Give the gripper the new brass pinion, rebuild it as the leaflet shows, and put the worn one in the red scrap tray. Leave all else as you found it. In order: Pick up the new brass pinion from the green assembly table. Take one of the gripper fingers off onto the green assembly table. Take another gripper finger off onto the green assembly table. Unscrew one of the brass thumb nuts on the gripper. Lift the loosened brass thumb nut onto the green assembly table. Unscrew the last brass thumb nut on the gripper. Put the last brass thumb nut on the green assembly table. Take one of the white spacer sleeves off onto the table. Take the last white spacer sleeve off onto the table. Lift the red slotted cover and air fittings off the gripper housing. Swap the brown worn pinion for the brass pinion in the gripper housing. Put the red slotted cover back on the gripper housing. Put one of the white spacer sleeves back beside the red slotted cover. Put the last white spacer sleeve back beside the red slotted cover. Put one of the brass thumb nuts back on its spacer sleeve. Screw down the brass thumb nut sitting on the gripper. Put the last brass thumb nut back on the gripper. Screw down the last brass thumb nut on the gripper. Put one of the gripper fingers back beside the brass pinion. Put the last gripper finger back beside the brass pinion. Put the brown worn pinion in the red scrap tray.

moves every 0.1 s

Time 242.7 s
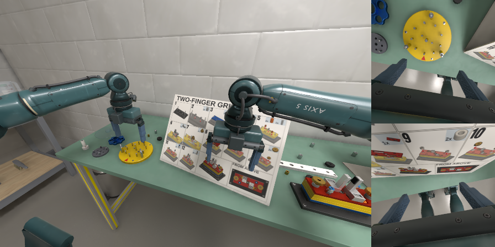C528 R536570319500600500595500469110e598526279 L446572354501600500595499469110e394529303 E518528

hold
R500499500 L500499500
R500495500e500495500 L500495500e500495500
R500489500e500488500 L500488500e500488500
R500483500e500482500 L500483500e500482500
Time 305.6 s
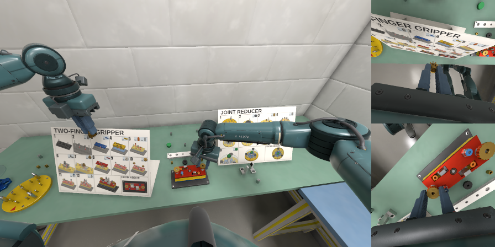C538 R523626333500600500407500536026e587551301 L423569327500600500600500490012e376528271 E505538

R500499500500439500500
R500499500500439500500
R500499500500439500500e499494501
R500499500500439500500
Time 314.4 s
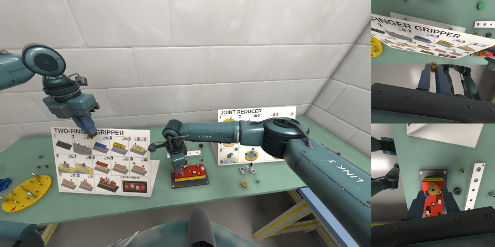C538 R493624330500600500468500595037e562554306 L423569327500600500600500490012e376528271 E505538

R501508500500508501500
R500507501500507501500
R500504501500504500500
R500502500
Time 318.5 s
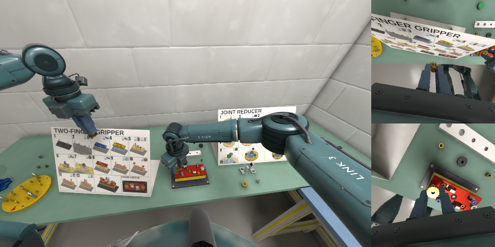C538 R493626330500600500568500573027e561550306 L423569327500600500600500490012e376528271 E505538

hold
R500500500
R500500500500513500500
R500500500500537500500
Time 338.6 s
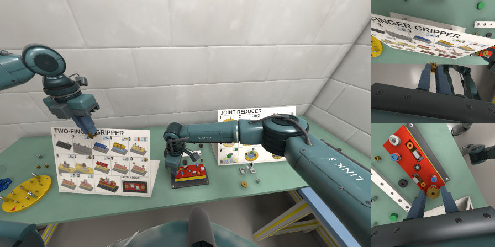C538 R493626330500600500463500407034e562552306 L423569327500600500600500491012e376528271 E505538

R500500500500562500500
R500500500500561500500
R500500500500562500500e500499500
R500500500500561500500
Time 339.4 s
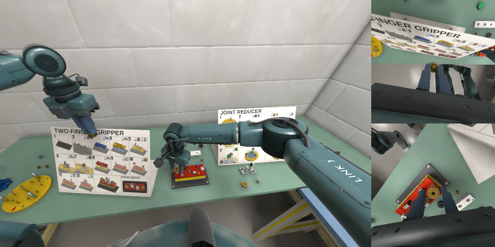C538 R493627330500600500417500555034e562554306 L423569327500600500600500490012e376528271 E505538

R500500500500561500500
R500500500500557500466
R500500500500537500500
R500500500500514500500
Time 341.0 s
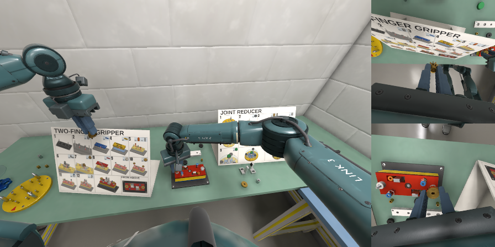C538 R493627330500600500414500449026e562553306 L423569327500600500600500490012e376528271 E505538

R501500500500439500500
R501500500501439500500
R501500500500439500500
R501499500500438500500
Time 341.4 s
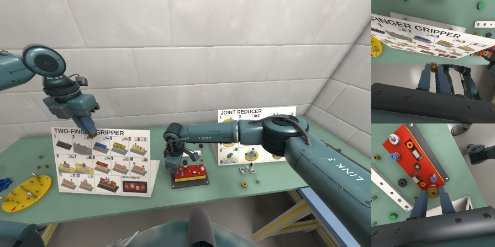C538 R493626330499600500485500401026e562552306 L423569327500600500600500490012e376528271 E505538

R501499500501439500500
R501499500500439500500
R501499500500439500500
R501499500501439500500
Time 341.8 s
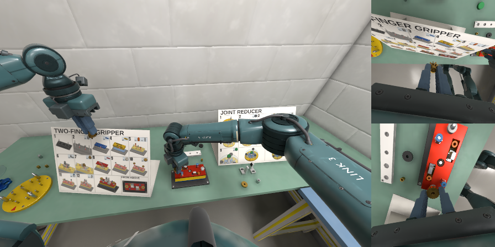C538 R493626330500600500567500426026e561551306 L423569327500600500600500490012e376528271 E505538

R501499500501439500500
R501499500500439500500
R501499500500439500500
R500499500500438500500
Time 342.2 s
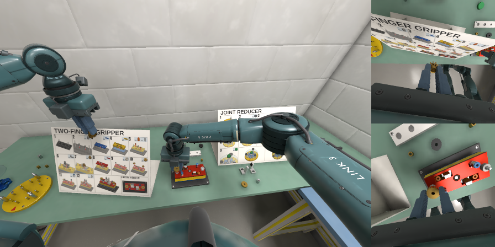C538 R493626329500600500600500504026e561550306 L423569327500600500600500490012e376528271 E505538

R500499500500438500500
R500499500500443500500
R500498500500464500500
R500497500500486500500
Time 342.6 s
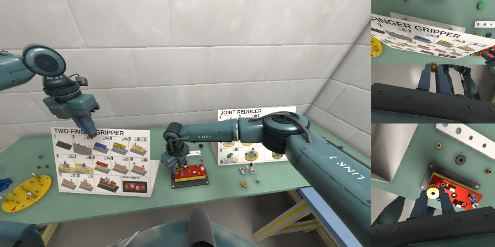C538 R493626330500600500570500571026e561550306 L423569327500600500600500490012e376528271 E505538

R500497500
hold
R500500500500500500500
R500500500
R500499500
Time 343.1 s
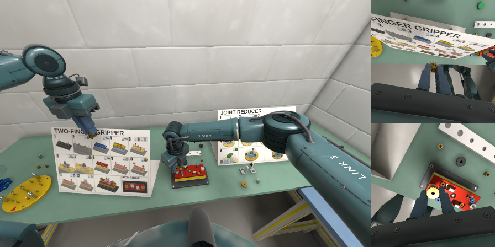C538 R493625330500600500569500572026e561550306 L423569327500600500600500490012e376528271 E505538

R500493500
R501487500500501500500
R507487498500509500500
R514492496500520500500
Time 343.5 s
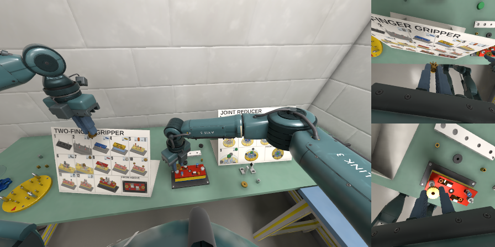C538 R495621329500600500575500566026e563547306 L423569327500600500600500490012e376528271 E505538

R523496494500533500500
R530499492500542500500e530494497
R534500491500548500500e534494495
R536500490499551500500e535495493
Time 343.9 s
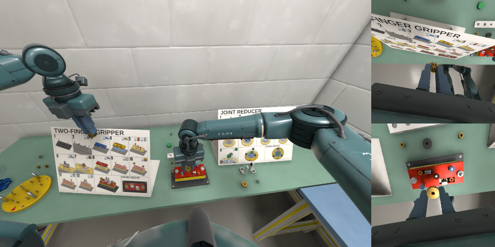C538 R508620326500600501600500510026e575545305 L423569327500600500600500490012e376528271 E505538

R537500490499553500500e536495491
R537500490499553500500
R537500490499553500500
R537499491500554500500
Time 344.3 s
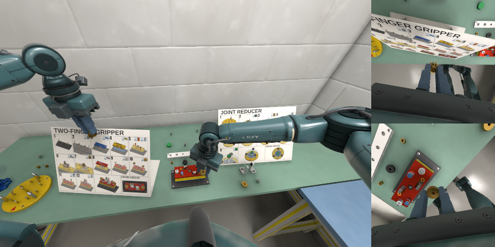C538 R523620321499600500578501438026e590543300 L423569327500600500600500490012e376528271 E505538

R537500491500553499500
R535504490499551499500
R530519491499544500500
R522535493500533500500
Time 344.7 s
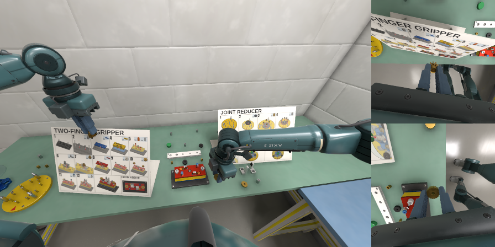C538 R537625318499600500522500402026e603545294 L423569327500600500600500490012e376528271 E505538

R512543496500518500500e503519496
R504541499
R501533500500501500500
R500523500
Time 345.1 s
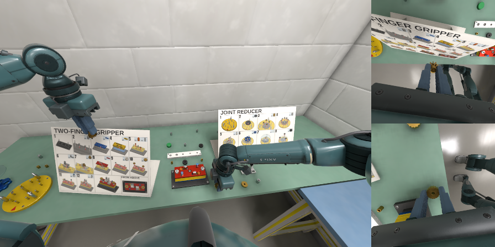C538 R539641317500600500512500401026e603553293 L423569327500600500600500490012e376528271 E505538

R500512500
hold
R500500500
hold
R500500500
R500503501
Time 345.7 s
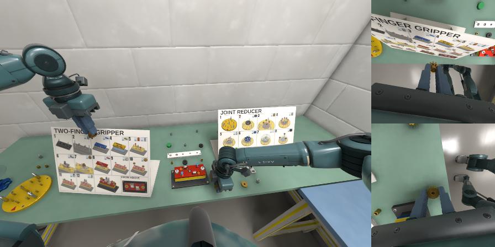C538 R539643317500600500512500401026e602555293 L423569327500600500600500490012e376528271 E505538

R500506501
R500508500
R500507500
hold
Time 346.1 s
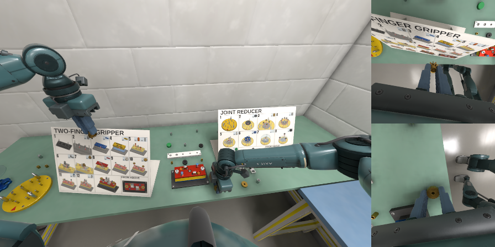C538 R539646317500600500512500401026e601557293 L423569327500600500600500490012e376528271 E505538

R500501501
hold
hold
R500501500500500500511
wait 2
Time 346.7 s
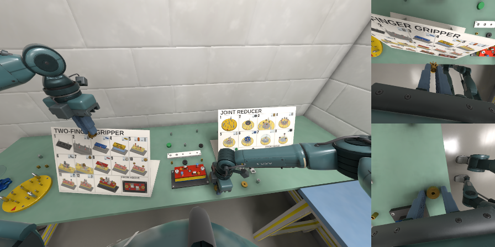C538 R539646317500600500512500401037e601557293 L423569327500600500600500490012e376528271 E505538

hold
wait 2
R500496500
R500492500
R500484500
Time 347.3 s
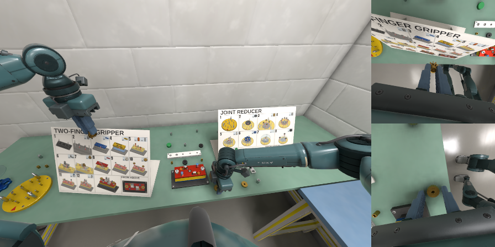C538 R539645317500600500512500401037e601556293 L423569327500600500600500490012e376528271 E505538

R500477500
R499466502
R496458504500500500490
R487459513
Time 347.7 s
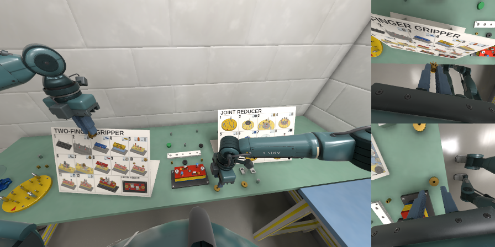C538 R538629319499600500512500401029e604550293 L423569327500600500600500490012e376528271 E505538

R477468523
R470483529
R469495529500500499500
R475503524
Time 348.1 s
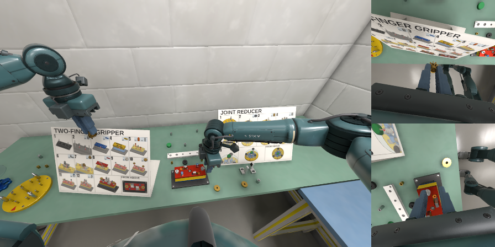C538 R526623330500600500512500401027e593547299 L423569327500600500600500490012e376528271 E505538

R483505516
R492504508
hold
hold
hold
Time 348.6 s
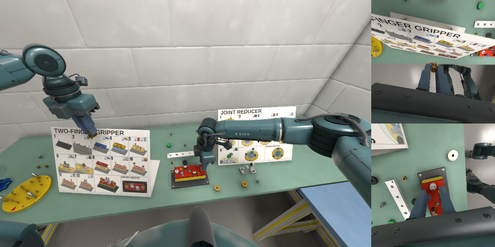C538 R523624333500600500512500401027e587548301 L423569327500600500600500490012e376528271 E505538

hold
R500505501
R500511501
R500514500
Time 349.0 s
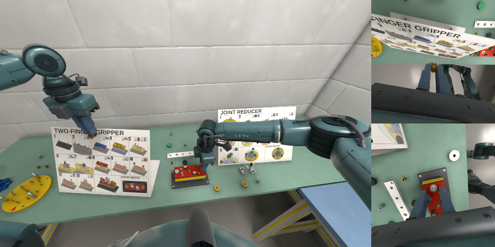C538 R523627333500600500512500401027e587549301 L423569327500600500600500490012e376528271 E505538

R500513499
R499511500e499501500
R500510500
R500506500
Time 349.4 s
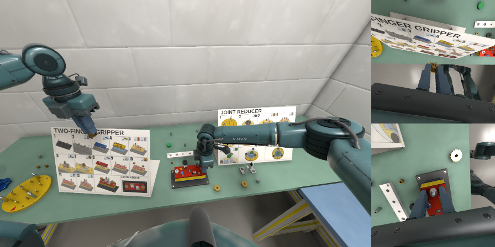C538 R523631333500600500512500401027e586551302 L423569327500600500600500491012e376528271 E505538

hold
hold
R500500500500500501473
hold
R500500500500500500500
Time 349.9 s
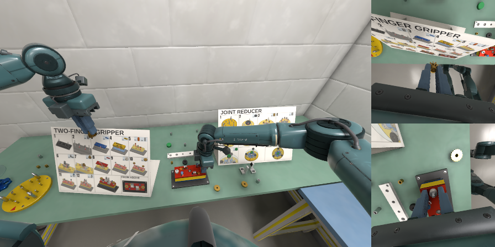C538 R523631333499600500512500401018e586551301 L423569327500600500600500490012e376528271 E505538

hold
hold
hold
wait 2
R500493500
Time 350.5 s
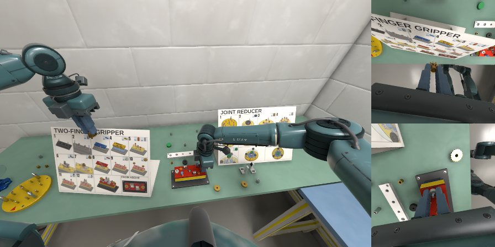C538 R523631333500600500512500401014e586551302 L423569327500600500600500490012e376528271 E505538

R500486500
R500482500
R501483500
R508486498
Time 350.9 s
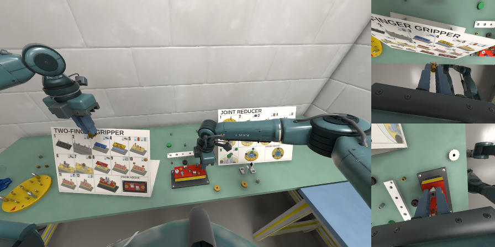C538 R523625333500600500512500401014e587548301 L423569327500600500600500490012e376528271 E505538

R517489495
R529493491
R540497488
R547499486
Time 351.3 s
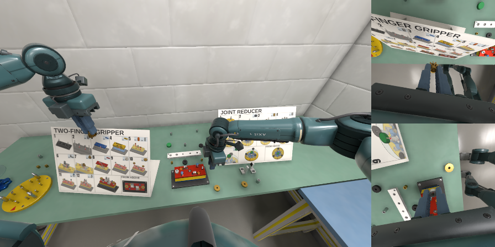C538 R534622330500600501512501401014e598545297 L423569327500600500600500490012e376528271 E505538

R550500484
R550501484
R548505485
R540519488
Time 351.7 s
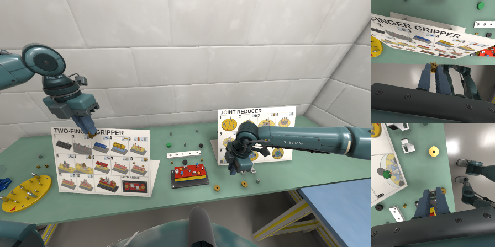C538 R552622324499600501512501401014e615544284 L423569327500600500600500490012e376528271 E505538

R528535491e512512486
R515542495e501515497
R505541498
R501534499
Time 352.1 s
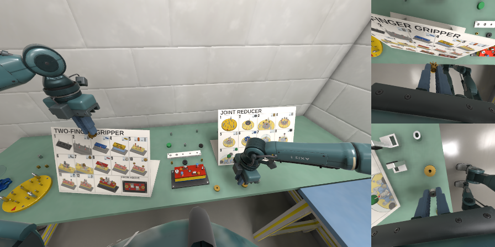C538 R563636321500600500512500401014e617550281 L423569327500600500600500490012e376528271 E505538

R500523500
R500512500
hold
hold
R500500500
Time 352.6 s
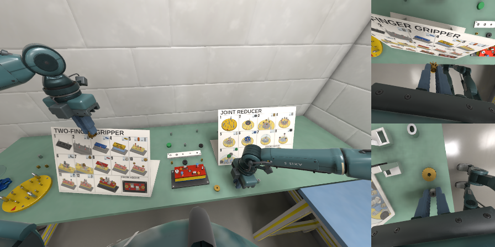C538 R563645321500600500512500401014e615554282 L423569327500600500600500490012e376528271 E505538

hold
R500503500
R500506500
R500508500
R500508500
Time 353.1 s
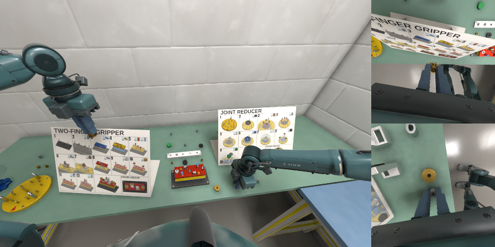C538 R563647321500600500512500401014e615555282 L423569327500600500600500490012e376528271 E505538

hold
R500501500
hold
hold
R500501500500500500513
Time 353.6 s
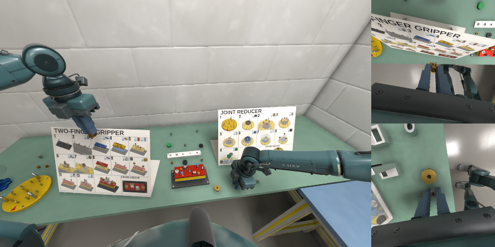C538 R563648321500600500512500401014e615555282 L423569327500600500600500490012e376528271 E505538

hold
hold
hold
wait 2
R500495500
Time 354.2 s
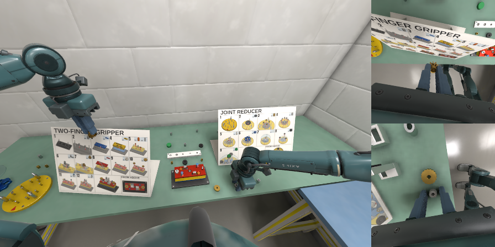C538 R563648321500600500512500401027e615555282 L423569327500600500600500490012e376528271 E505538

R500489500
R500482500
R500475500
R500464500
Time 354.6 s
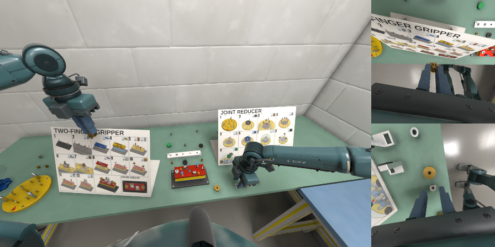C538 R563639321500600501512501401027e616552281 L423569327500600500600500490012e376528271 E505538

R496456501
R483457503e497479506
R468465504e484484518
R455480505e473492527
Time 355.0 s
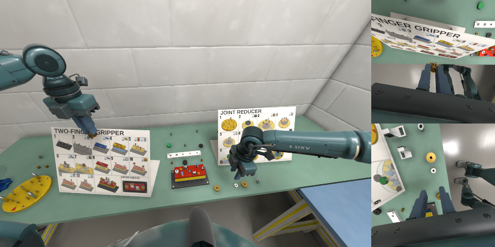C538 R553623322500600501512501401027e615544283 L423569327500600500600500490012e376528271 E505538

R448494506e465499531
R444500507
R443500507
R445500507
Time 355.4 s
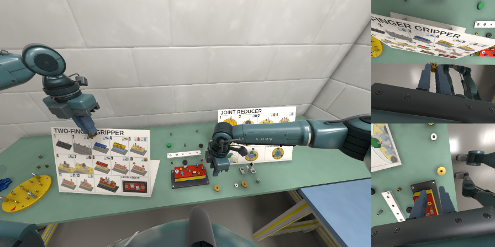C538 R530622325500600500512500401027e599545296 L423569327500600500600500490012e376528271 E505538

R444500507
R444500507
R445500506
R448500506
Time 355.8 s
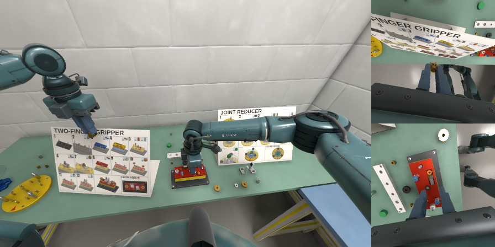C538 R507622328500600500512500401027e578548304 L423569327500600500600500490012e376528271 E505538

R453501506
R463502505
R475504503
R488504501
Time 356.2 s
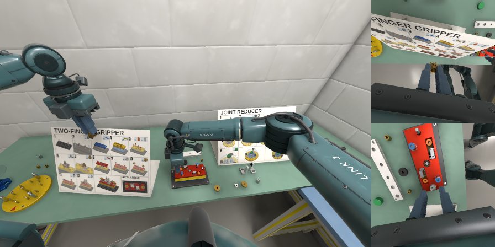C538 R493623329500600500512500401027e563550306 L423569327500600500600500490012e376528271 E505538

hold
hold
hold
R500505501
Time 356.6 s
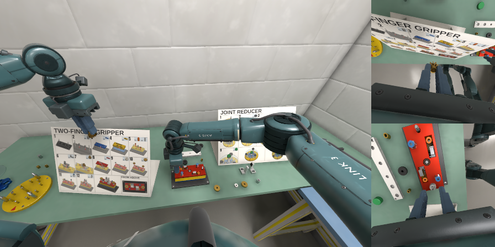C538 R493624329500600500512500401027e562551306 L423569327500600500600500490012e376528271 E505538

R500511501
R500514500
R500513500
R500512500
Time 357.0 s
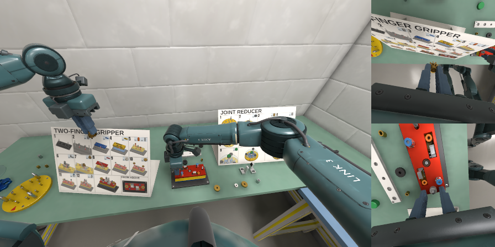C538 R493628330500600500512500401027e561553306 L423569327500600500600500490012e376528271 E505538

R500511500
R500507500
hold
hold
R500500500500500500473
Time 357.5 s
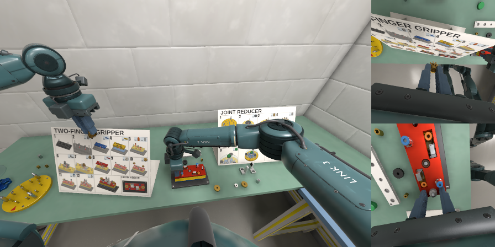C538 R493632330500600500512500401027e561555305 L423569327500600500600500490012e376528271 E505538

hold
hold
hold
hold
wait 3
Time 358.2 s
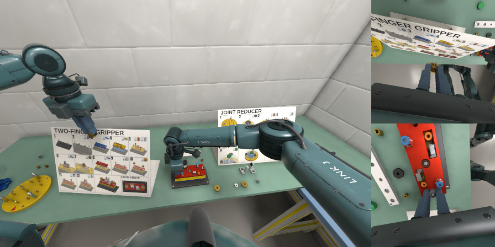C538 R493632330500600500512500401014e561555305 L423569327500600500600500490012e376528271 E505538

R500493500
R500486500
R501482500
R502483500
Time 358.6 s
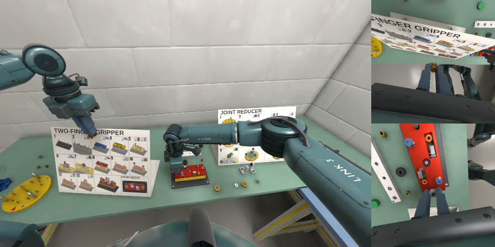C538 R493627330500600500512500401014e561552306 L423569327500600500600500490012e376528271 E505538

R508485499
R517489496
R532493494
R543497492
